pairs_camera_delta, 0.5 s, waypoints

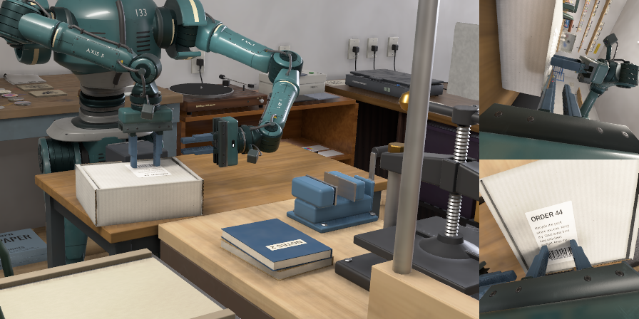R -211 4 1690, -4 96 28, -92 7 -39, 42. L -123 -32 1754, -92 11 -37, 0 -96 -28, 15. Base. Camera 561, 4 -96 -27

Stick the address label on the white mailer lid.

R: position x=+0 y=-1 z=+0 | L: position x=+0 y=+0 z=+0 rotation rx=-0.1 ry=+0.1 rz=+0.1
